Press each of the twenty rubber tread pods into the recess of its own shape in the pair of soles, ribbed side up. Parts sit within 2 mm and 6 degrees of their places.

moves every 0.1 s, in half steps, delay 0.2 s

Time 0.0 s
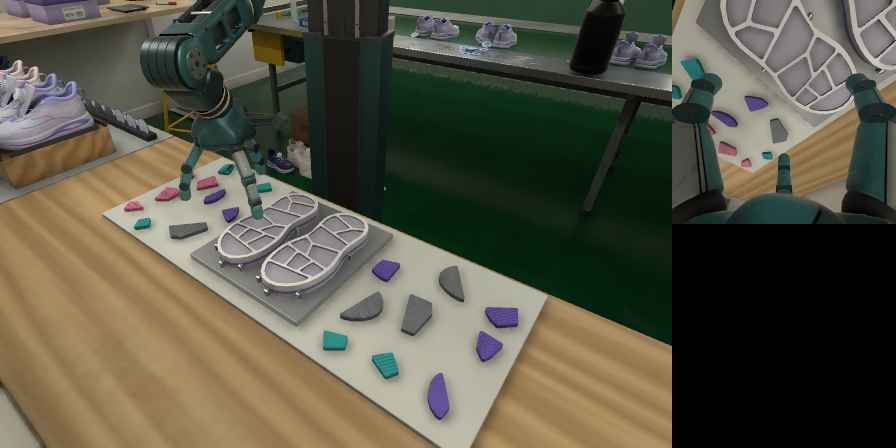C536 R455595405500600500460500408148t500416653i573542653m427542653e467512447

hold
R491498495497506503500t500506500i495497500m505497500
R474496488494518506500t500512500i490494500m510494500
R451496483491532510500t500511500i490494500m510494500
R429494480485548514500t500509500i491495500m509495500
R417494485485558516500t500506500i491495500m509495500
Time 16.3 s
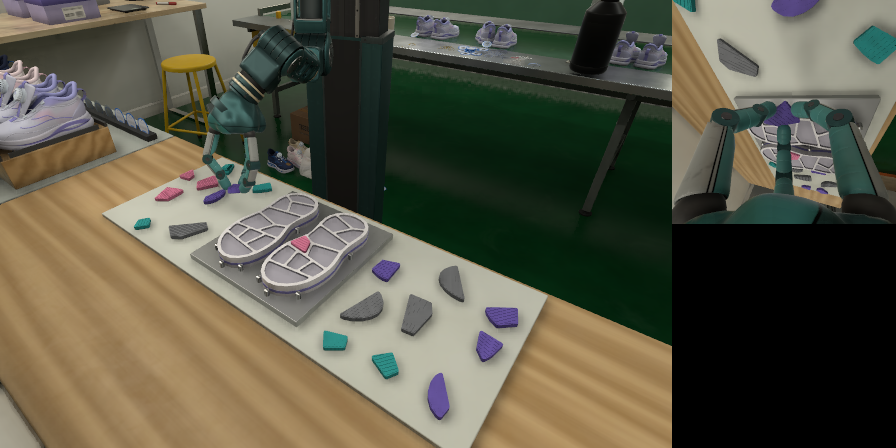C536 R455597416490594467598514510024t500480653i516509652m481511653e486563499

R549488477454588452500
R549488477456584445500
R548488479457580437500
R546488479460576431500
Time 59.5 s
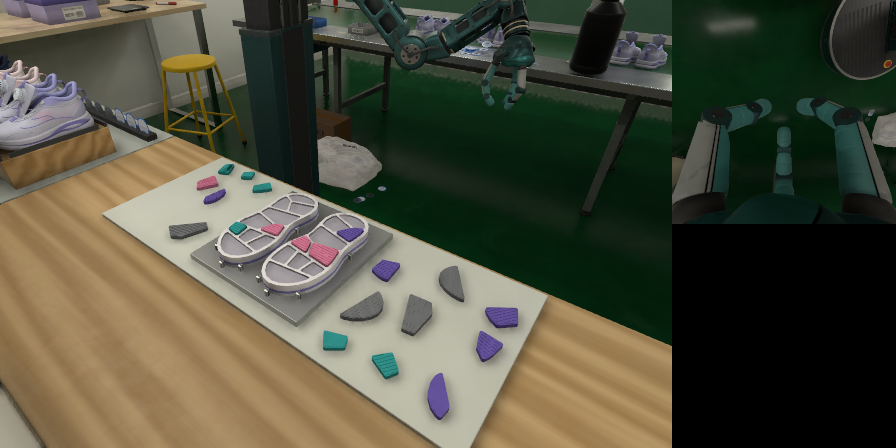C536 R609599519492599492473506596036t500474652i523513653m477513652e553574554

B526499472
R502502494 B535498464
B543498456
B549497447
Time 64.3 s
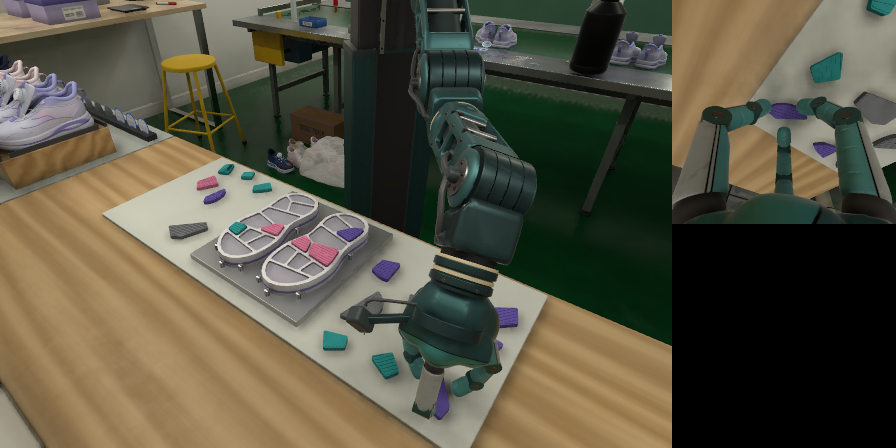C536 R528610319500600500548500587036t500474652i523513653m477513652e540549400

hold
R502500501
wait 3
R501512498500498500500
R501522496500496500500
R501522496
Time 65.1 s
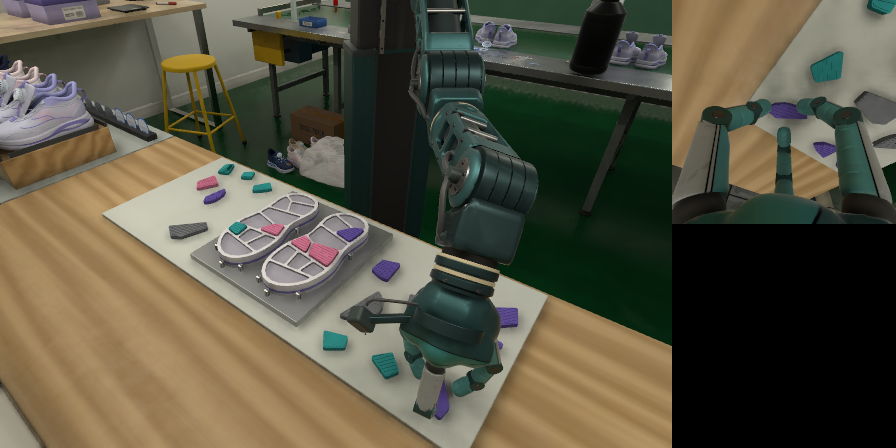C536 R528611319500600500548500587036t500474652i523513653m477513652e541549400

R499514498
hold
R500502500
Rt500502500i497498499m502499500
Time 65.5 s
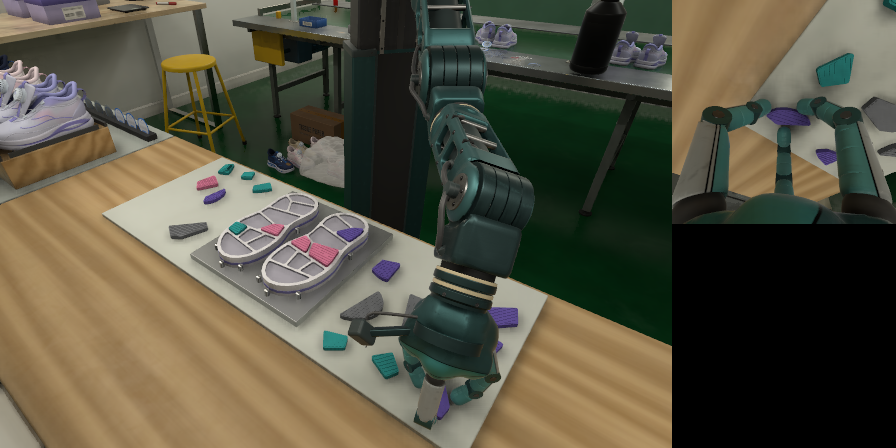C536 R528615318500600501547500588036t500474652i523513653m477513652e541547399

Rt500505500i495497499m504498500
Ri495497500
Rt500505500i496498500m504498500
Rt500505500i499499500m501499500
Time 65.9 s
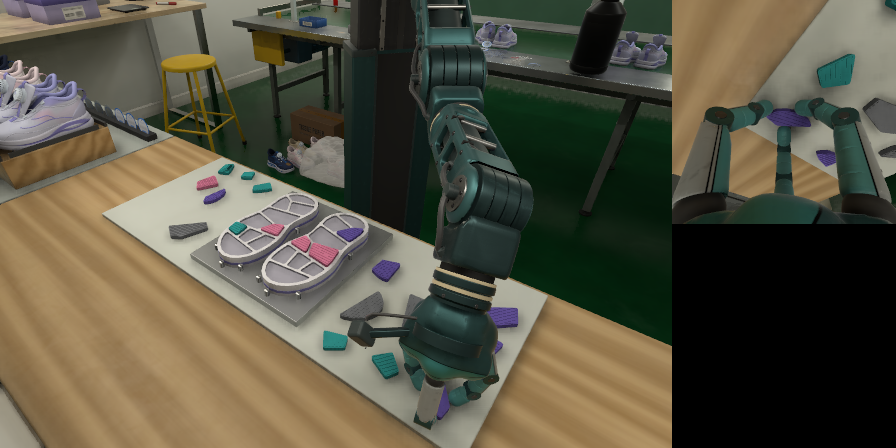C536 R528615318500600500547500588030t500477652i520511652m479512652e541547399

Rt500501499i497499499m502499499
Rt500504498i493496497m507496497
hold
Rt500505498i493496497m508496497
hold
R500494500e499496502
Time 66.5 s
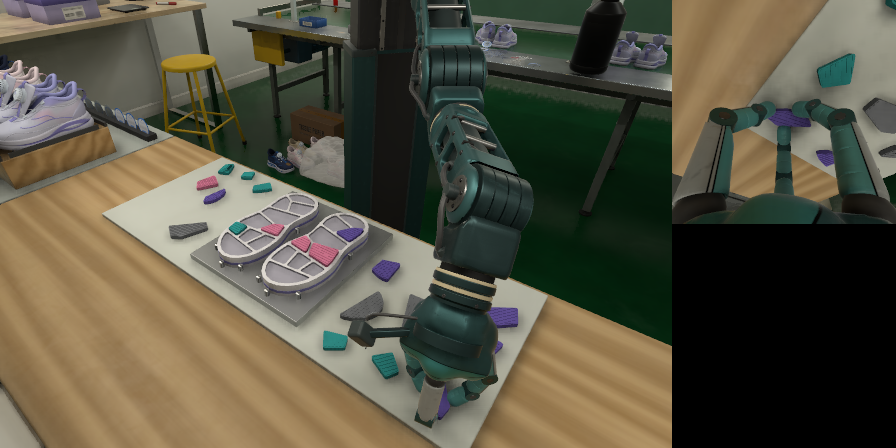C536 R528615318500600500547500588025t500480652i517510652m480511652e541547399

R500482500e499484502
R500466500i494497497e499470502
R500454500e499462502
R500448500e499462502
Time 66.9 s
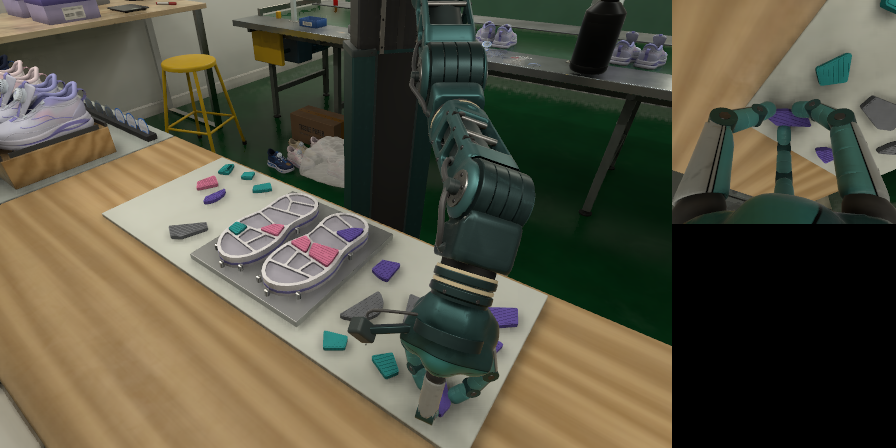C536 R528612318500600500547500588025t500480652i517510652m481511652e541546399

R500452500e499464502
R500460500e499464502
R500464500e500462500
R500462500e500460500
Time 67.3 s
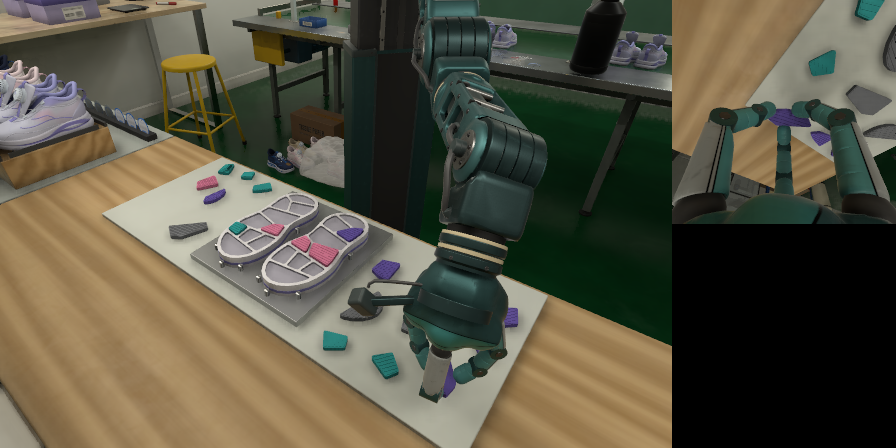C536 R528602318500600500547500588025t500480652i517510652m480511652e541538399

R500460500e500460500
R500460500e500460500
R500462500i494498498e500460500
R500460500i494498498e500460500
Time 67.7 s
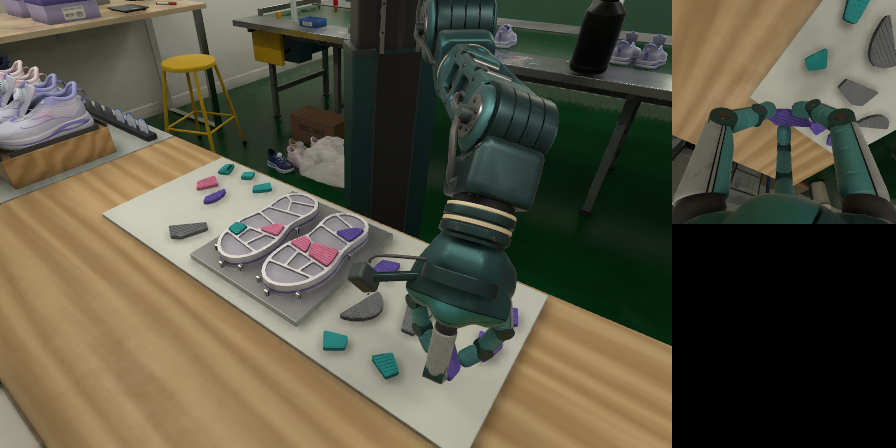C536 R528594318500600500547500588025t500480652i517510652m480511652e541530399

R500460500i494498498e499460502
R500460500i493498498m508495497e499460502
R500462500i493498498e500460500
R500462500i493498498e500462500
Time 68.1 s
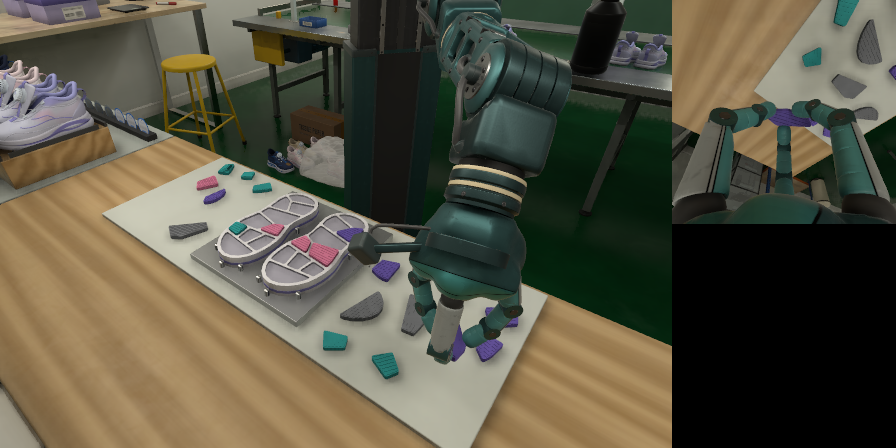C536 R528586318500600500547500588025t500480652i517510652m481511652e541522399

R500464500i493498497e500462500
R500472500i493498497e500460500
R500484500i493498497e500468500
Ri493498497e500484500
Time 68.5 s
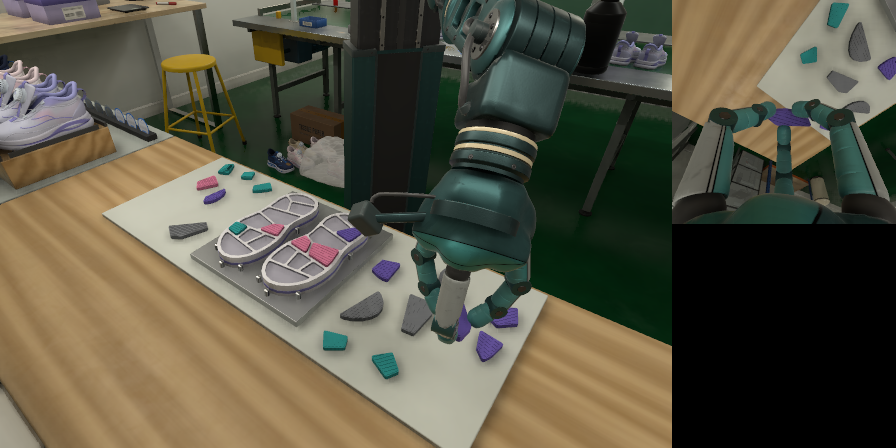C536 R528579318500600500547500588025t500480652i517510652m481511652e541514399

Ri493499497
Ri493499497
Ri493499498
Rt500503499i493499498
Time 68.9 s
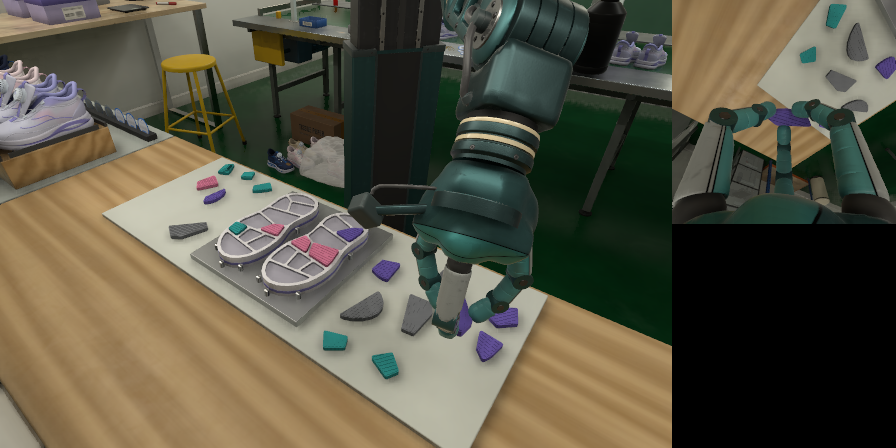C536 R528577318500600500547500588025t500480652i517510652m481511652e540510399

R499508504498502499500i493499498
R496520507494504500500i493499497
R484540531494512500500i493499497
R471558560498526499500i493499497
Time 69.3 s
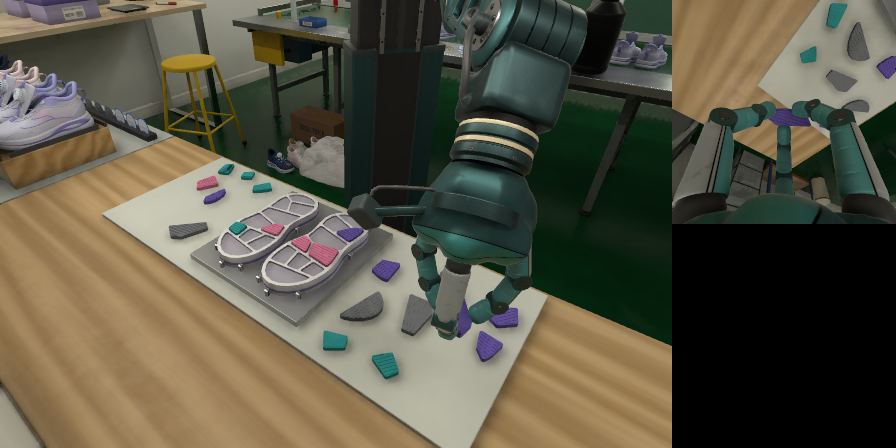C536 R528579319500600499548501588025t500480652i517510652m481511652e540511399

R458562588502536501500i493499497
R453552599502544499500i493499498
R450540608502548499500i493499498
R450532610502550499500i493499498
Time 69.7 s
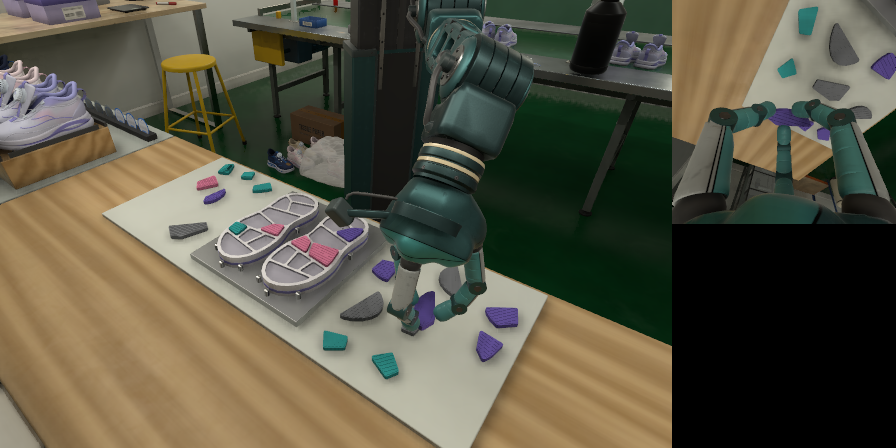C536 R522589332500600498564502577025t500480652i517510652m481511652e539527410

R449530612502550501500i493499497m508495496
R450528610502552501500i493499497
R450524610504554499500i493499497
R448520609504556499500i494499498
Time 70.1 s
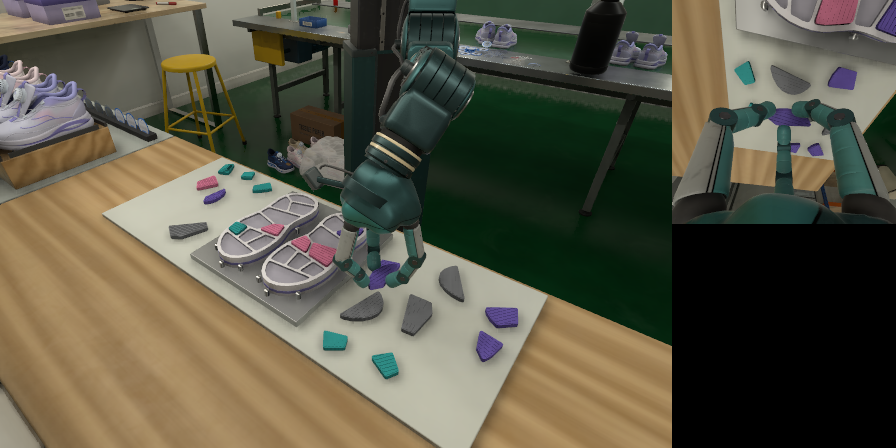C536 R511596355500600498587501549025t500480652i517510652m481511652e538542428

R450516610502558501500i494499498
R450514610502560501500i494499498
R450512608502560499500i493499498
R450510608502562499500i493499498
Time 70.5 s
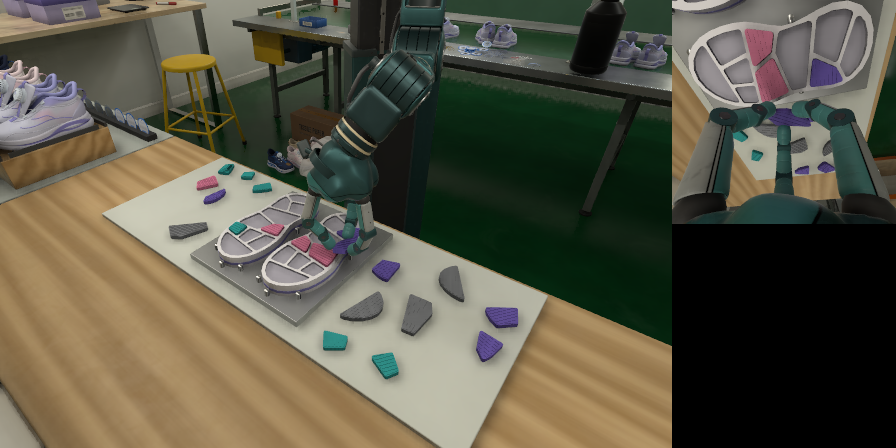C536 R501600378500600499599500511025t500480652i517510652m481511652e536550442

R451508606502564501500i493499498
R449506606502566501500i493499498
R452502602502564499500i493499497
R454500595502562499500i493499497
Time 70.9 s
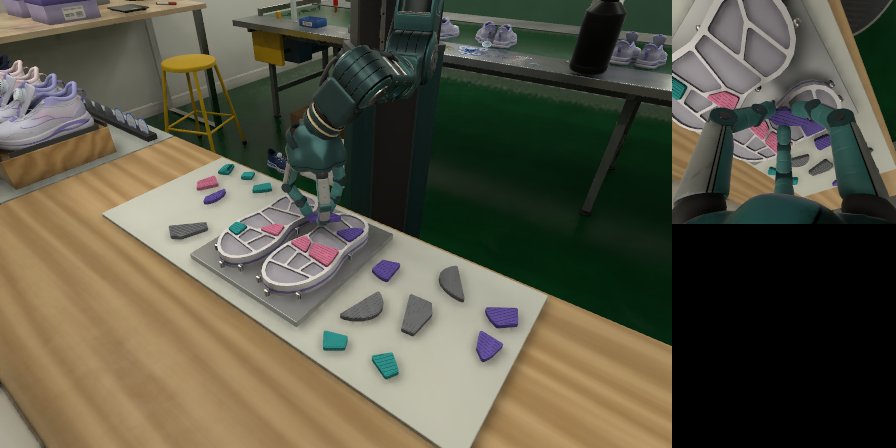C536 R490602400500600499594500466025t500480652i517510652m481511652e535553453

R461504578502552501500i493499497
R472510556502538501500i494500498
R484510533502522501500i494500498
Ri494500498
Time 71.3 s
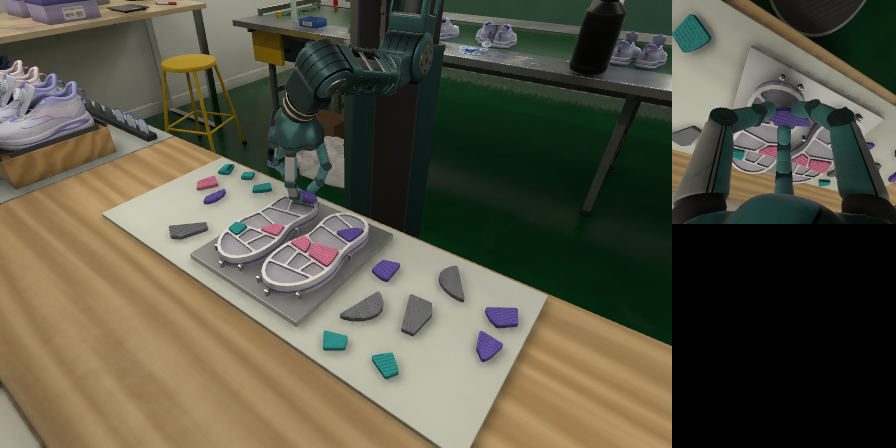C536 R482603419500600499573499431025t500480652i517510652m481511652e534554459

Ri493500498
R500500500502500501500i493500498
R500500500i493500498
Ri493500498
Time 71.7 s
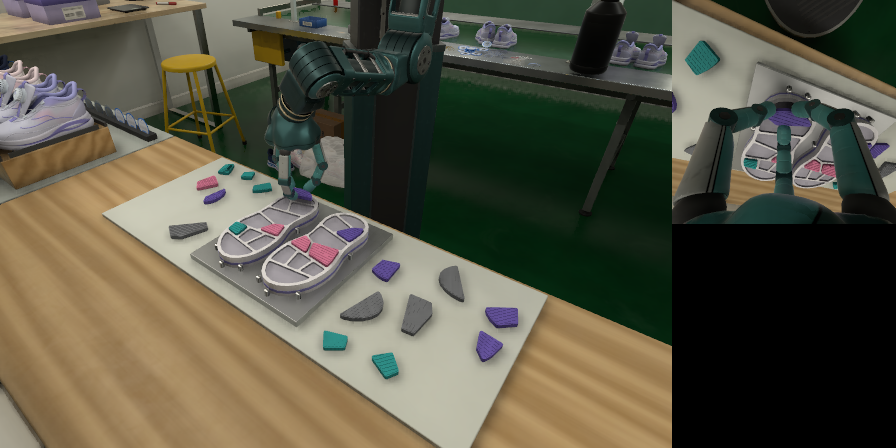C536 R480604421500600499568500427025t500480652i517510652m481511652e533555460

R502500501t500502499i495500498m507496497
R507502504500502500500i496500498m506497497
R507506504500504500500t500501500i496500499m505497498
R504512501i497500499
Ri497500499m504497498
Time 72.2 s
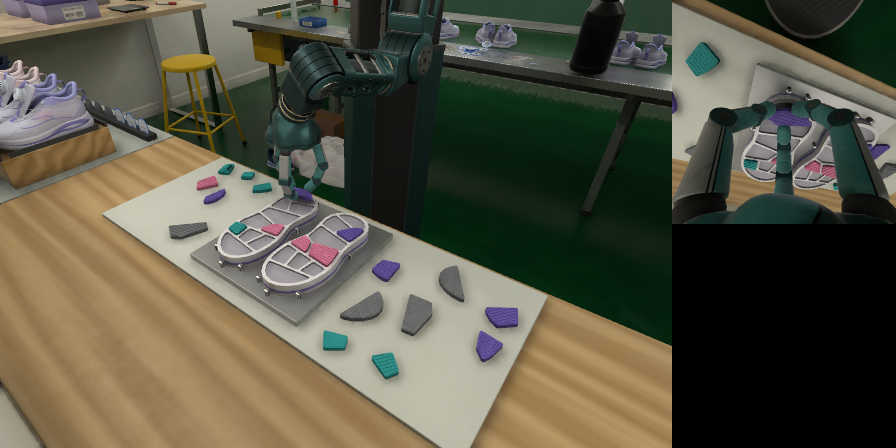C536 R481604422500600500568500426025t500479652i517510652m481511652e533555460

R501504498i497500499
Ri497500499
R500500500i497500499
Ri497500499m504498498
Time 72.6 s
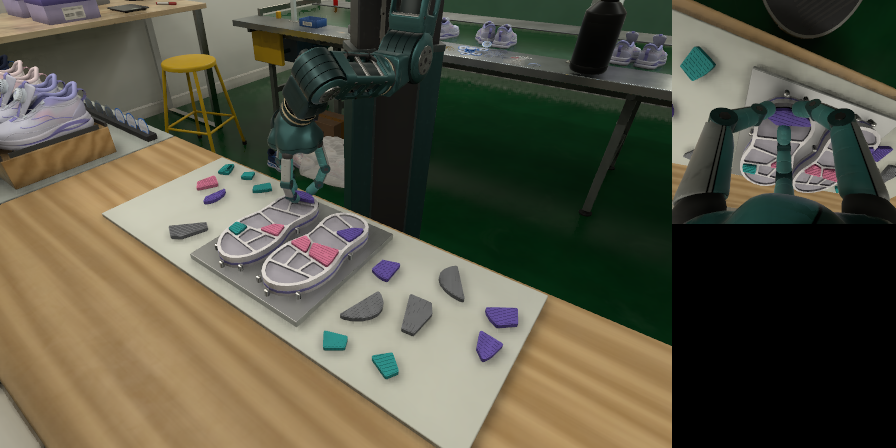C536 R481606422500600500567500425026t500479652i518510652m480511652e534555461

Ri497500499
Ri498500499m503498499
R502502501500498500500i498500499
R502504501500496500500i498500499m502498499
R500502500500496500500t500501500i499500500m501499500
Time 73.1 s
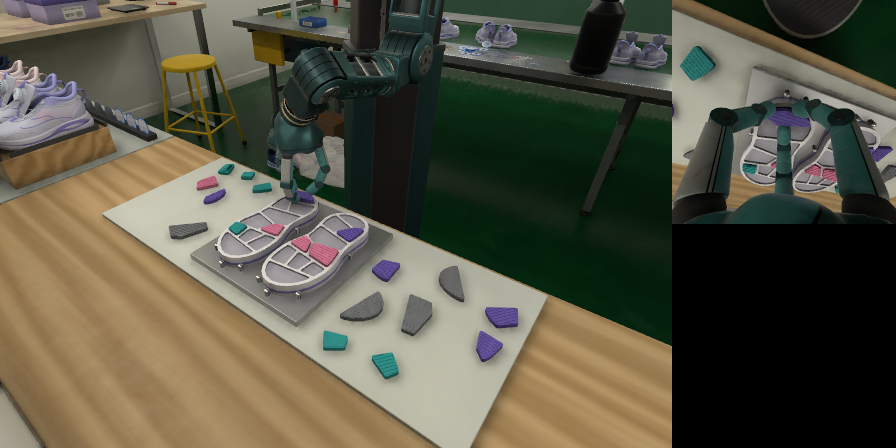C536 R481606422500600500567500425026t500479652i518510652m480511652e534555461

R500500500t500499500i501500500m500500499
Rt500498500i501501500m499501500
Rt500497500i502501500m498501500
Rt500497500i503502500m498501500
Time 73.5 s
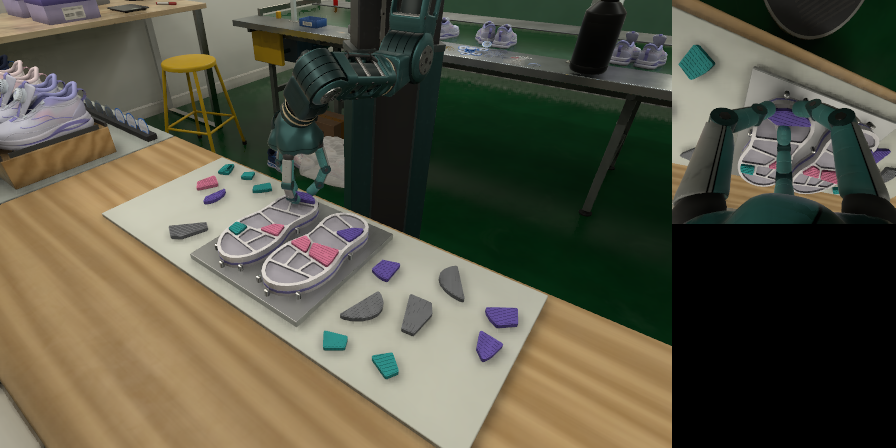C536 R482606422500600500568500427027t500479653i518510652m479512652e534555461

Rt500496500i504502500m498501500
Rm499500500
R500498500
R500488500
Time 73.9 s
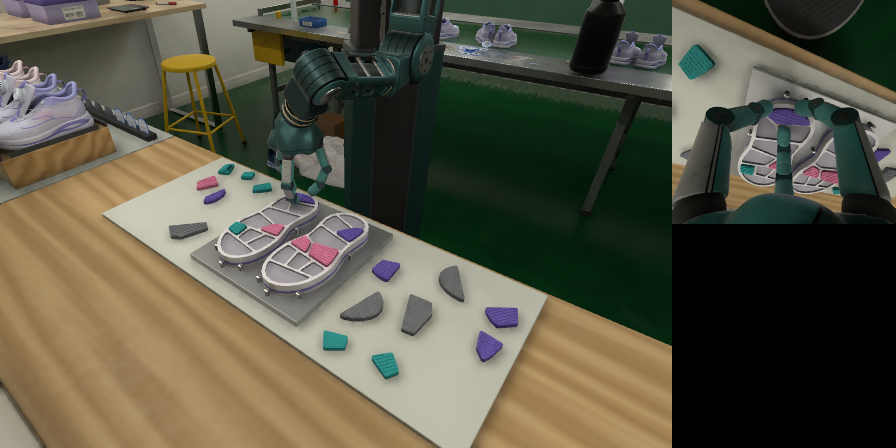C536 R482606422500600500568500427033t500475653i521512652m477513652e534555461

R504478495499500498500
R521482473490500491500
R536494459484500485500
R526508468487500488500
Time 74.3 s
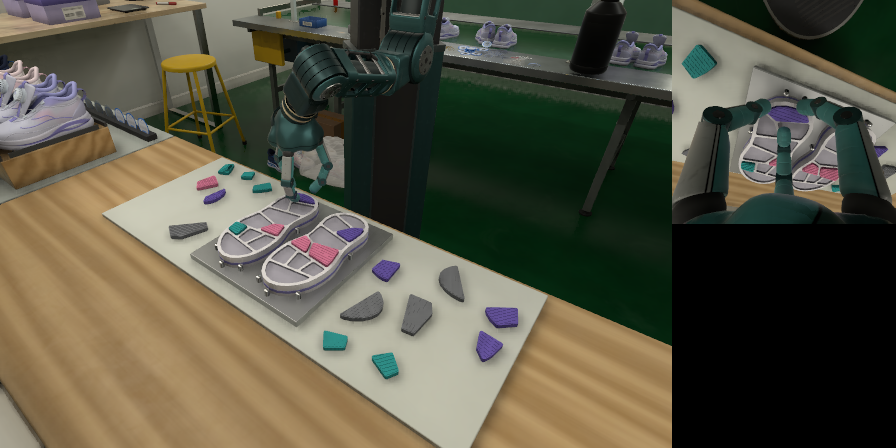C536 R482604422500600500568500427036t500473653i523513652m477513652e534555461

R510516488
hold
R500508500
hold
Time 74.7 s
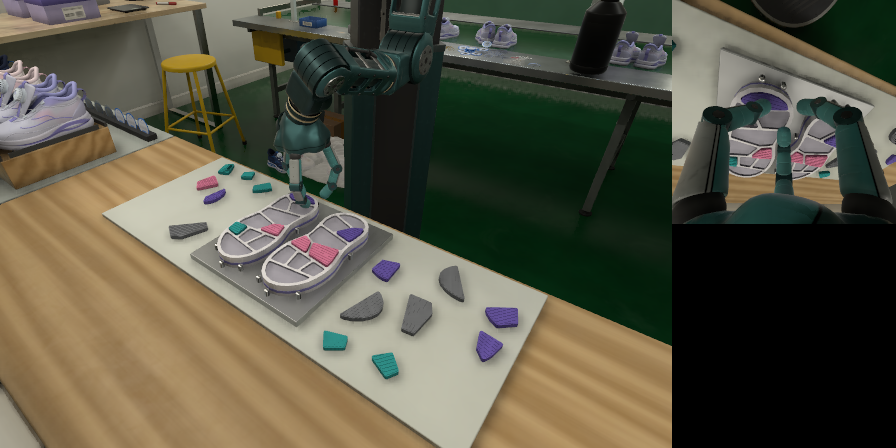C536 R487604416508599492568489427036t500474652i523513652m477513652e533555460

Rt500498501
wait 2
Rt500497501
hold
Rt500497502
hold
R500496500
R499484502t500496502
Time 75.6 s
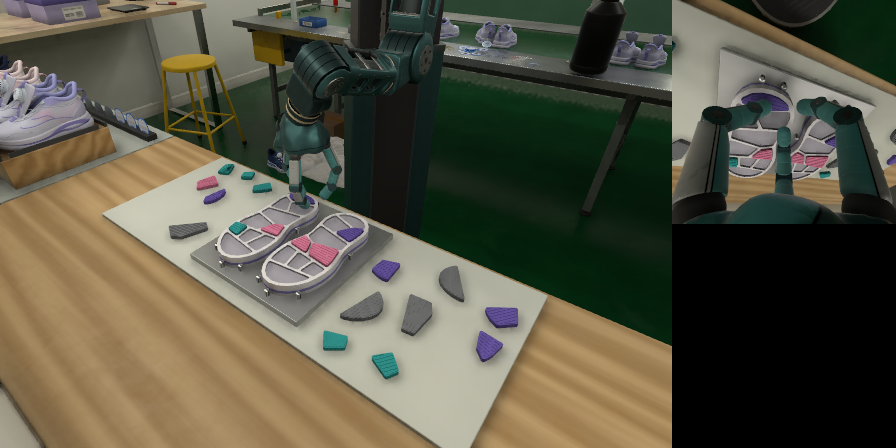C536 R487605416507599492568489427035t500475652i523513652m477513652e533555460

R488480511499500502500
R471488527500500506500t500501499
R447498551505498510500
R424500569510498509500t500502499
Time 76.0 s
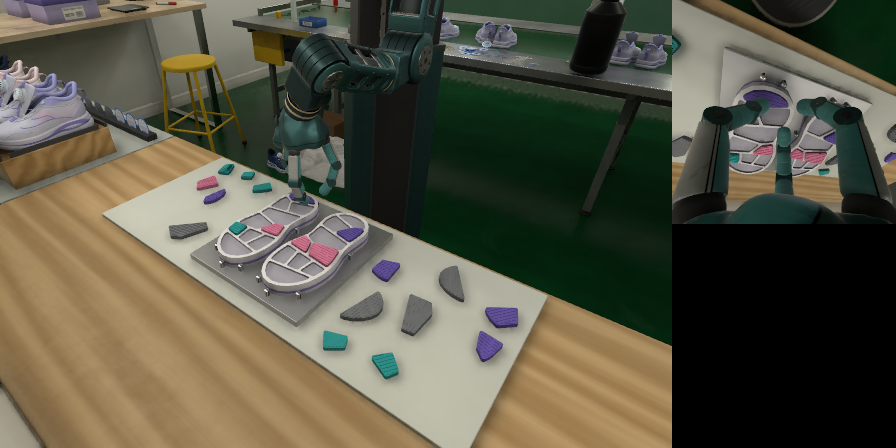C536 R486602416507599492568489427037t500471654i523513652m477513652e533555460

R410502581510496507500
R403502585509496505500
R402502587507494504500
R404498588505490504500
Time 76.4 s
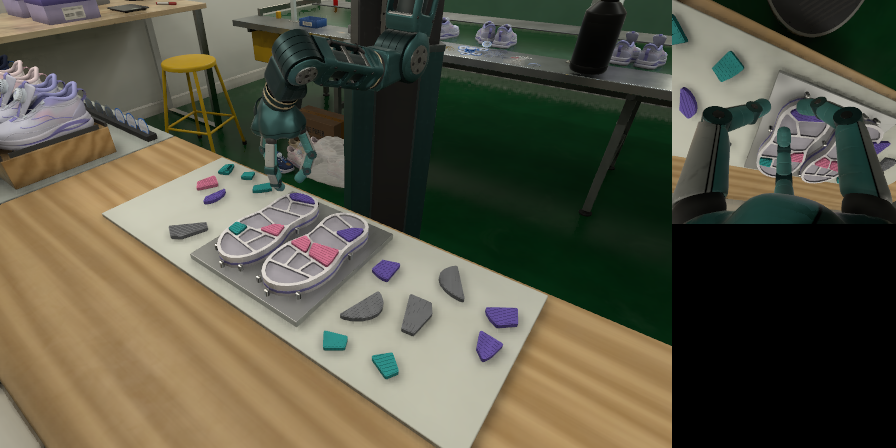C536 R472602429502600496569496428036t500473653i523513652m477513652e531555462

R404498588503488503500
R404500588501486502500
R408506583499486502500
R416514575499484502500
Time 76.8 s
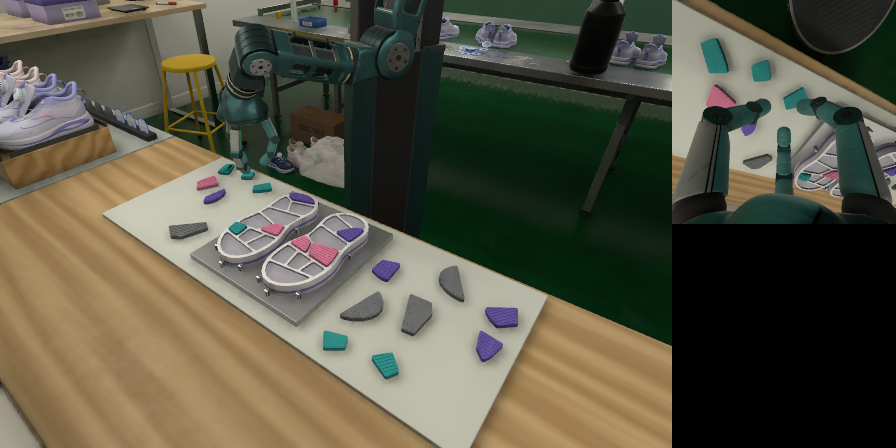C536 R452602447501600500574499433036t500473653i523513652m477513652e523553465

R442528551501488502500
R473542525
R494538505
hold
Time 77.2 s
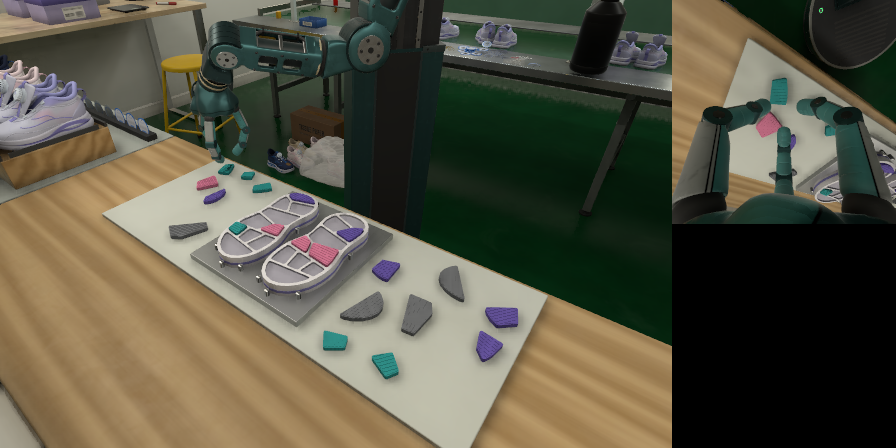C536 R435605463501600500580499440036t500473653i523513652m477513652e513550468

R501502498
hold
hold
hold
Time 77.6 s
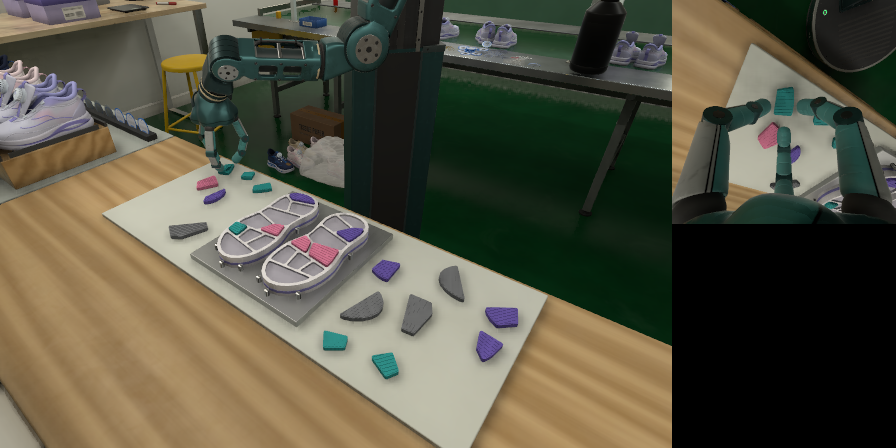C536 R435610463500600500580500441036t500473653i523513652m477513652e513550468

hold
R500500500
hold
hold
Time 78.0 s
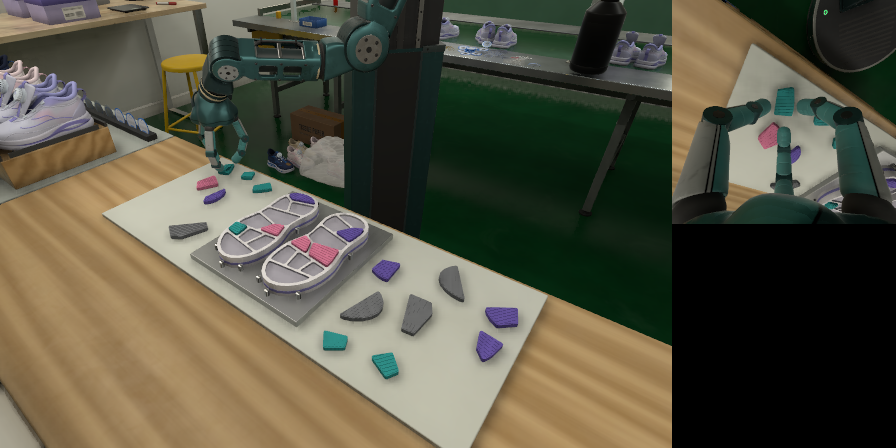C536 R435610463500600500580500440036t500473653i523513652m477513652e513550468

R501504504
R502508507
R503514505
R504520501
R502520501500498500500
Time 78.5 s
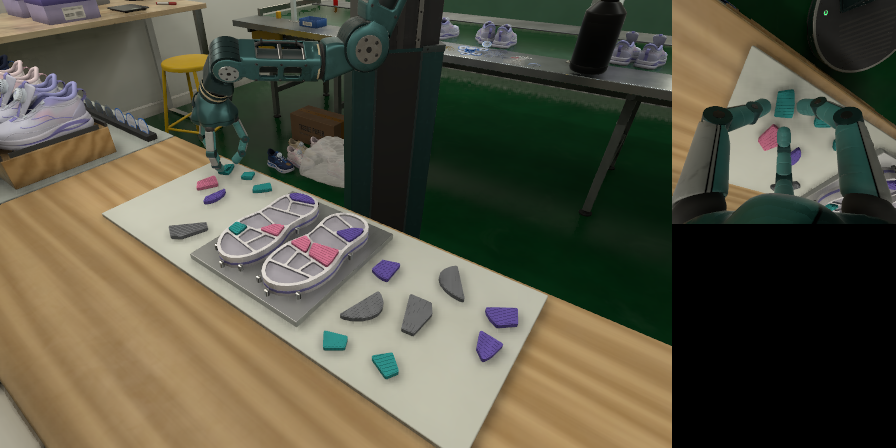C536 R435611464500600500580500441036t500473653i523513652m477513652e513550468

R500516500
hold
hold
Rt500503500i498499500m502499500
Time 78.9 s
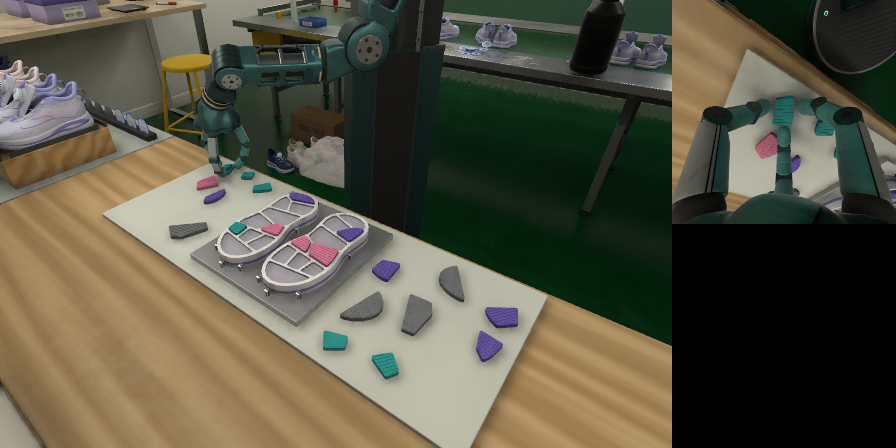C536 R435615464500600500581500441036t500473653i523513652m477513652e513550468

Rt500505500i496498500m504498500
Rt500505500
Rt500505500i496498500m504498500
Rt500501500i499500500m501500500
Rt500504498i496497498m504497498
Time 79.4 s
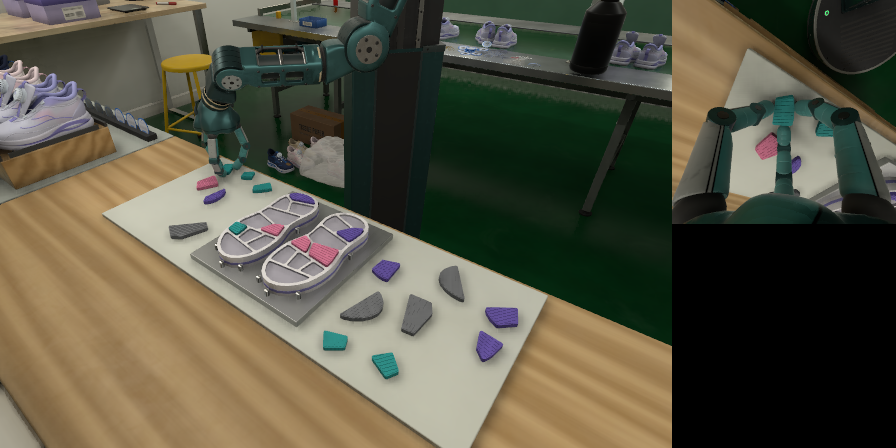C536 R435615464500600500581500441029t500478653i520512652m480512652e513550468

Rt500506497i493496496m507496496
Ri493496497m507496497
Ri493496497
R500484500
R501456498
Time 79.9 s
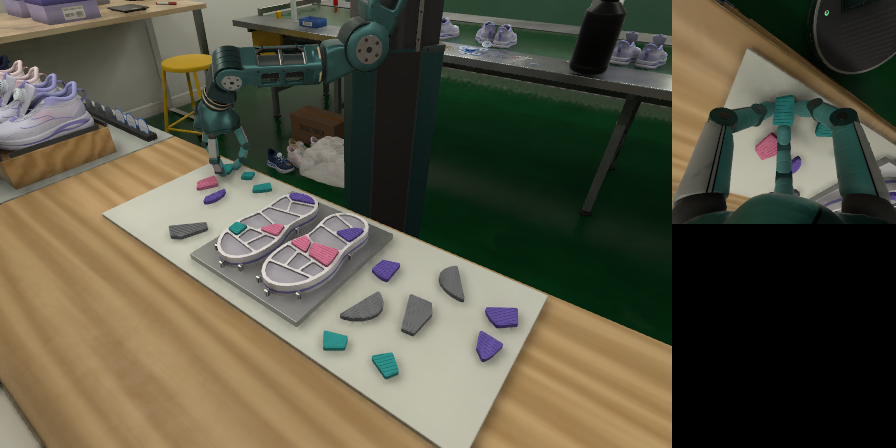C536 R435615464500600500581500441026t500479652i519511652m481511652e513550468

R507440477500506500500
R523442440500514500500
R538458405500520500500
R548482383501524498500
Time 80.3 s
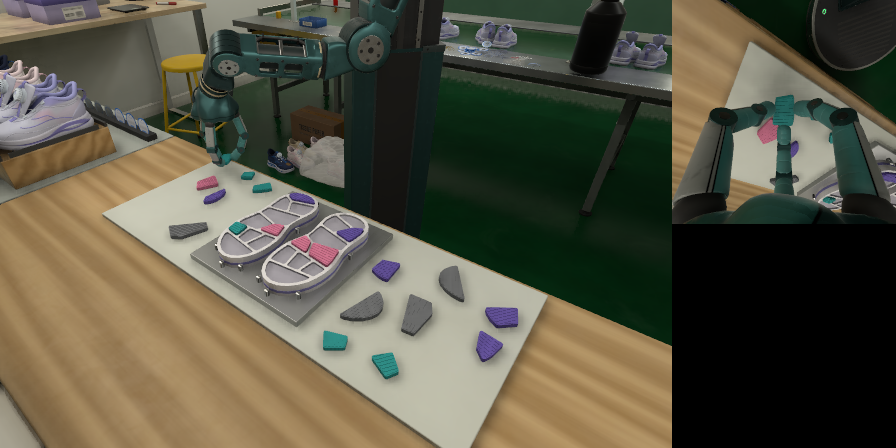C536 R436606461500600500579500439026t500479652i519511652m481511652e514551468

R553498374501528498500
R552500372501528498500
R549498373498526499500
R549496375498526499500
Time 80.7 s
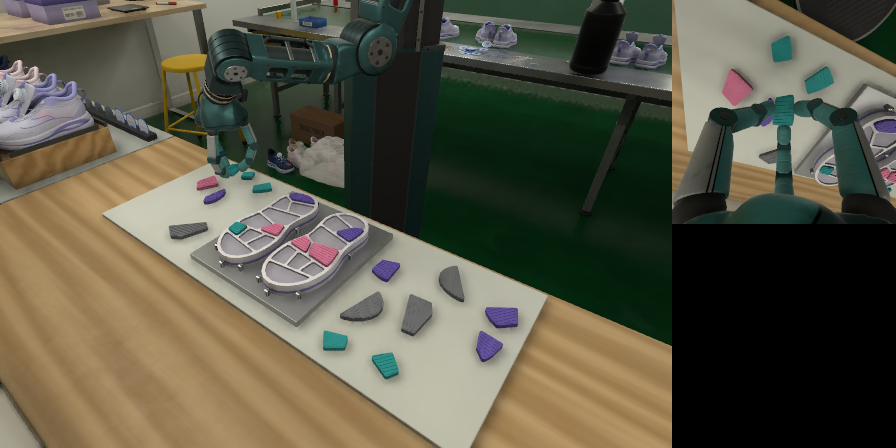C536 R446602437499600501567501426026t500479652i519511652m481511652e515550459

R549498375499528498500
R549500375499528498500
R550500379501528498500
R545500386500528500500
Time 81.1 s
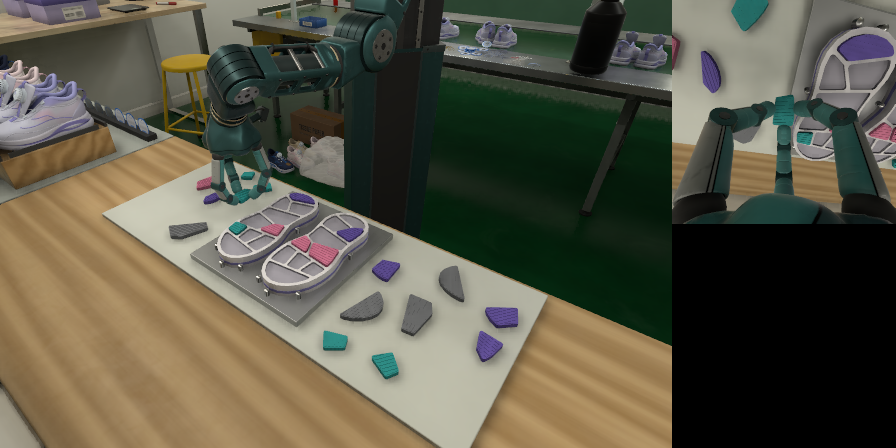C536 R456602411500600500551500414026t500479652i519511652m481511652e513544444

R537502407498524499500
R526508435498518499500
R515508465498510499500
R506504487
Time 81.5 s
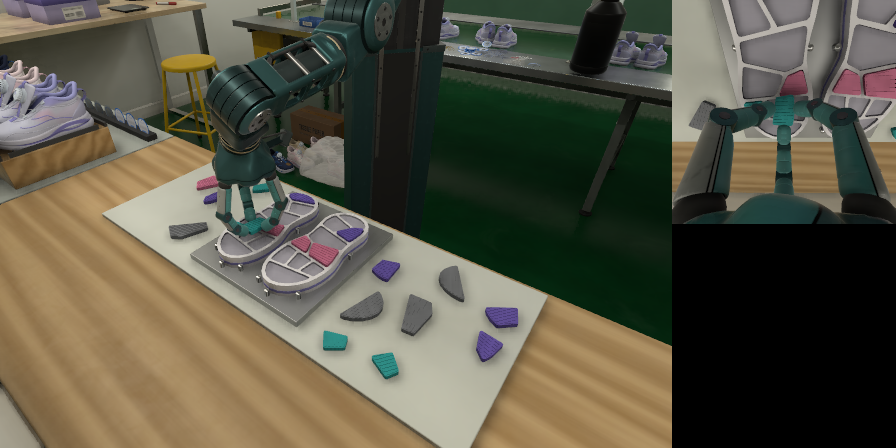C536 R465603389500600501535501406026t500479652i519511652m481511652e509532426

Ri494497498m505497498
Rt500504499i495497499m504498499
R500500500
R502502499t500503499i496497499
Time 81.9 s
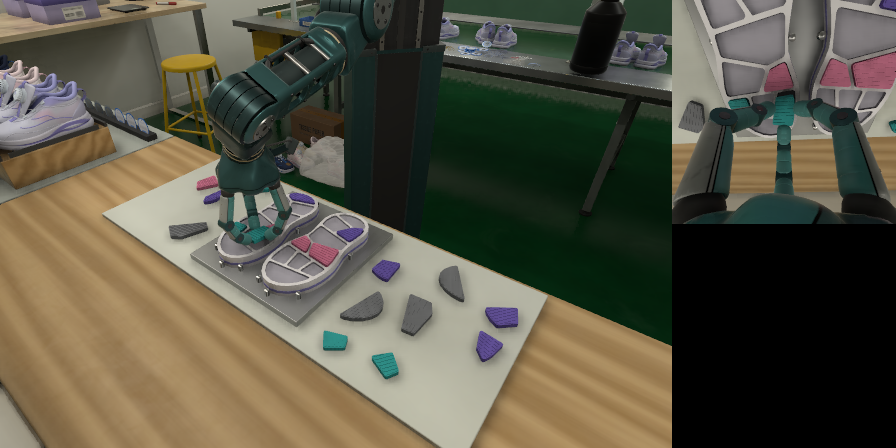C536 R466603386500600500532500405026t500479652i519511652m481511652e508527422

R502506499
R504510499501502498500i496497498
R502512499
R500508500500500500500i496498498m503499499
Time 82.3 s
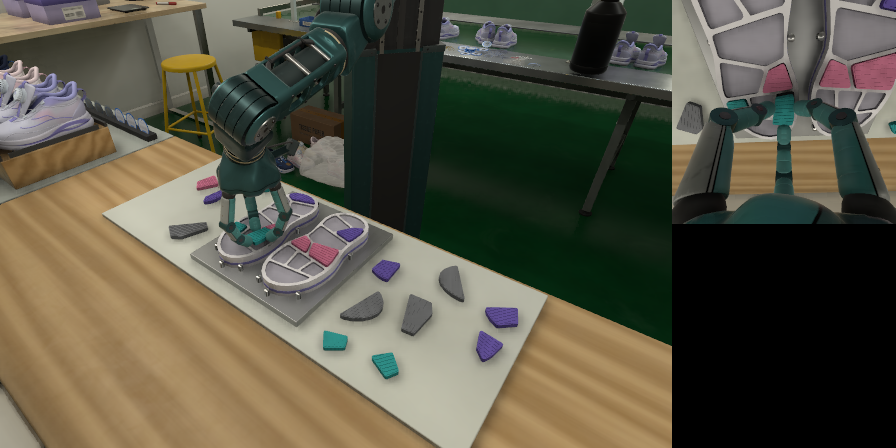C536 R467604386500600500532500405027t500479653i519511653m481511652e508527422

Ri497498498
R502502501t500503499
hold
Ri497498499m503499499
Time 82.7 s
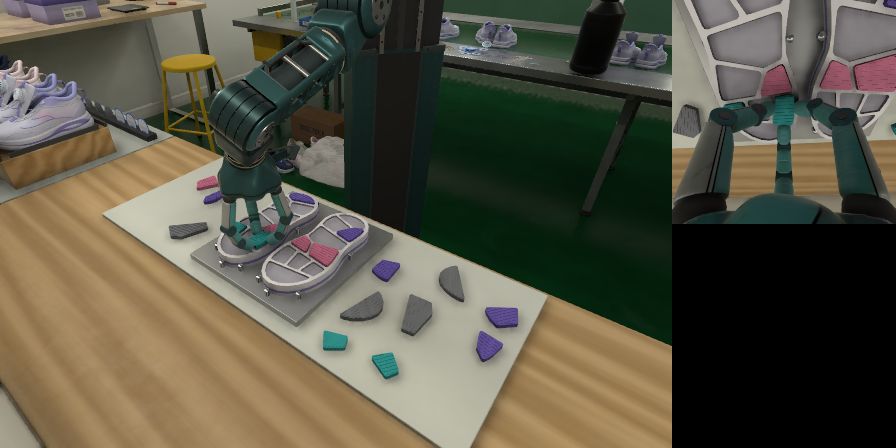C536 R467606386500600500532500405027t500479653i519511652m481511652e507525420

Rm503499499
Rm503499499
R498500499m503499499
R496500499m503499499
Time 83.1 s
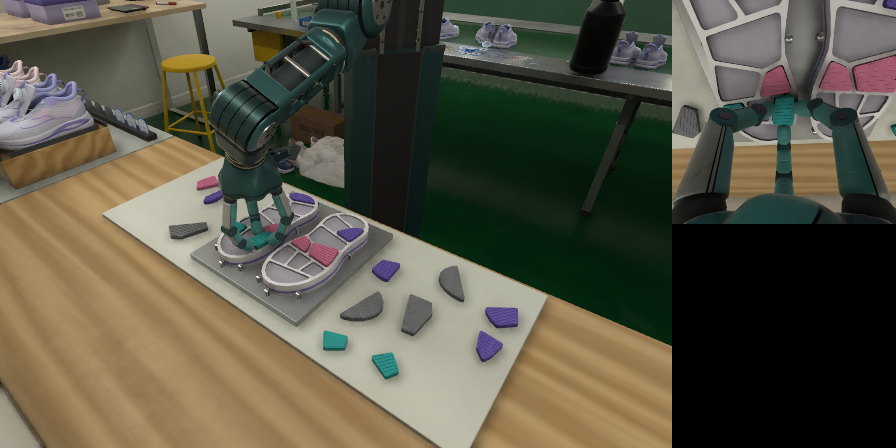C536 R467606386500600500532500405027t500479653i520511652m481511652e507525420

hold
R498500499t500502499i498498499m502499499
Rt500501500i499499500m501500500
Rt500499500i501500500m499500500
